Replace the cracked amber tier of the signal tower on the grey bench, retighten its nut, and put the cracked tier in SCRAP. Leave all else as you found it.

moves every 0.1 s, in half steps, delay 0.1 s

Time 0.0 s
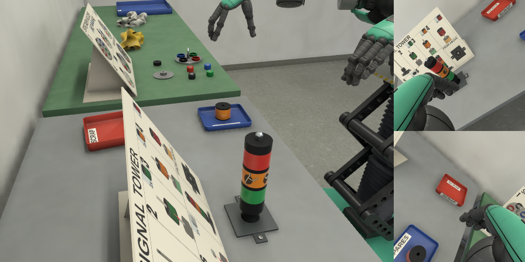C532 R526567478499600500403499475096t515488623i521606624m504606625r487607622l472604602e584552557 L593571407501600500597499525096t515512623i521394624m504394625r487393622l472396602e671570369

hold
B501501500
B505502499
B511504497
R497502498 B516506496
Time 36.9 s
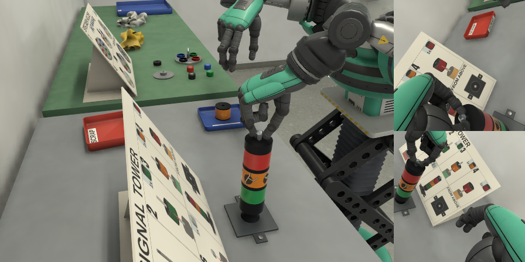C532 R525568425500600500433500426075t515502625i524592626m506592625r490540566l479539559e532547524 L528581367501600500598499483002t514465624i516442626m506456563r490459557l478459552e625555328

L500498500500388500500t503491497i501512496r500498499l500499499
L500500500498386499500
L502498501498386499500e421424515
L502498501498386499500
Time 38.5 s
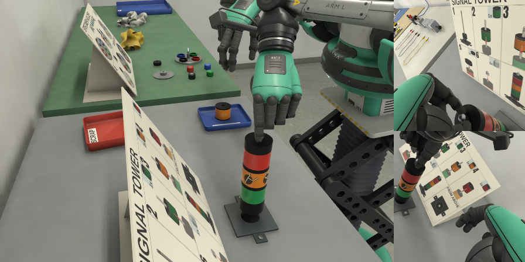C532 R525568425500600500433500426075t515502625i524592626m506592625r490540566l479539559e532547524 L528581367500600500519500598004t516466624i516441626m506455563r490457556l478458551e596531337

L502500501500598500500t500503500i500498500
L502500501499606502500t500504500i500497499
L502498501499608502500i500497499
L500498500500608500500t500501500
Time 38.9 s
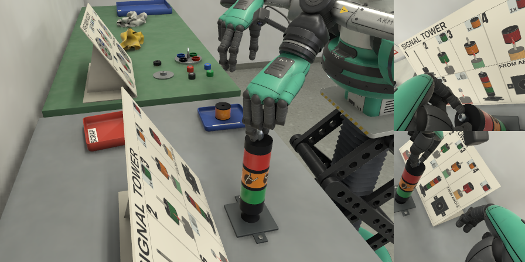C532 R525567425500600500433500426075t515502625i524592626m506592625r490540566l479539559e532547524 L528581367501600500586499551009t516470624i516438625m506455563r490457556l478458551e617547329

L500500500500608500500i499497500m500502503r500501502l500500502
L500500500502608501500t499500500m500501507r500502506l501502505
L500500500502606501500m500499506r500502504l501503505
L501500498502606501500m500500504r500503504l501502505
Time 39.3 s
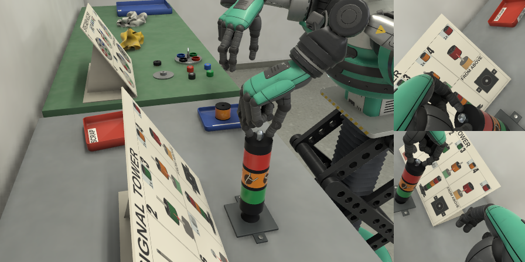C532 R525567425499600500433500426075t515502625i524592626m506592625r490540566l479539559e532547524 L528581367501600499598499483010t516471624i515434625m507457567r490459559l478459554e625555328

L500498500502608501500m500500502r500502504l500500503
L500498500502608501500t500501501m500500502l500500503e454462504
Re499504497 L500500500503608499500m500500502
L499498502501608498500m500500502r500499502e424444514
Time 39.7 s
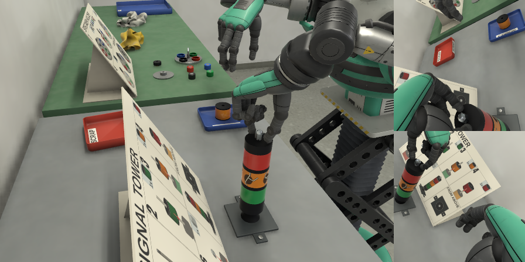C532 R525567425499600500433500426075t515502625i524592626m506592625r490540566l479539559e532547524 L528581367500600499555499417011t515471624i515434625m507456570r490461564l478460558e620551328

L499502502501608498500m500500502
L499496502500608500500m500500502e408450529
L501500503499608497500m499500502
L502498501499608497500e412470539
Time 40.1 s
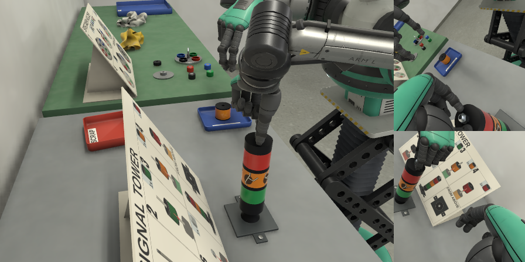C532 R525568425499600500433500426075t515502625i524592626m506592625r490540566l479539559e532548524 L528581367499600500468499405011t515472625i515434625m507457573r490460566l478461559e598539334

L502500501499606497500
L500500500499596497500e437482537
L499500502499582497500e455470537
L502498501498548499500
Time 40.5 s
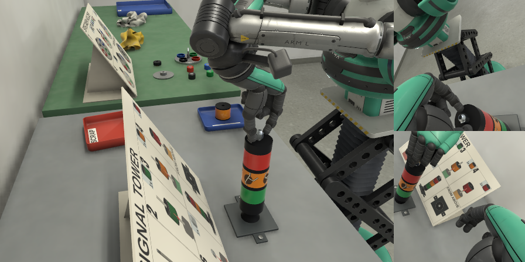C532 R525568425499600500433500426075t515502625i524592626m506592625r490540566l479539559e532548524 L528581367500600501413500450011t515472625i515434625m506457574r490460566l478461559e585534342

L502498501498516499500
hold
hold
hold
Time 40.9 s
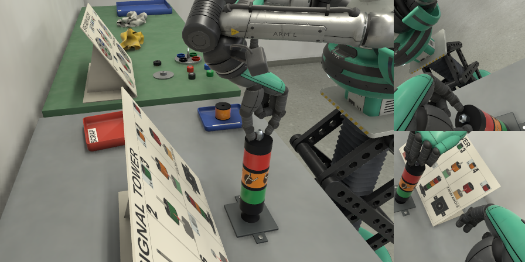C532 R525567425499600500433500426075t515502625i524592626m506592625r490540566l479539559e532548524 L528581367500600501410500456011t515472625i515434625m506457574r490460566l478461559e584533343

hold
Lt500494500i501504500
hold
Lt500494499i501504500
Li500504500
